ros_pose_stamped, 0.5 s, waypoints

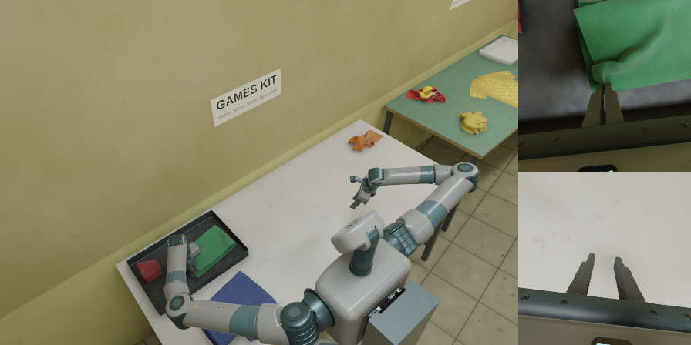R 448 -482 170, 35 1 -94, 48 -86 17, 38. L 721 301 42, 2 -14 -99, 9 -99 14, 4. Base. Camera -297 600 1625, 59 -41 -70, -62 -78 -6
right_pose: {position: {x: 0.4477, y: -0.4819, z: 0.1698}, orientation: {x: 0.950, y: 0.258, z: 0.170, w: 0.043}}
right_gripper: {position: 0.0377}
left_pose: {position: {x: 0.7208, y: 0.3011, z: 0.0415}, orientation: {x: 0.996, y: 0.046, z: 0.007, w: 0.072}}
left_gripper: {position: 0.0043}
base: {forward: 0.0000, left: 0.0000, turn_left: 0.000}

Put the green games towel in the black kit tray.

right_pose: {position: {x: 0.4477, y: -0.4820, z: 0.1698}, orientation: {x: 0.950, y: 0.258, z: 0.170, w: 0.043}}
left_pose: {position: {x: 0.7208, y: 0.3069, z: 0.0468}, orientation: {x: 0.996, y: 0.046, z: 0.007, w: 0.072}}
left_gripper: {position: 0.0244}
base: {forward: 0.0000, left: 0.0001, turn_left: 0.000}
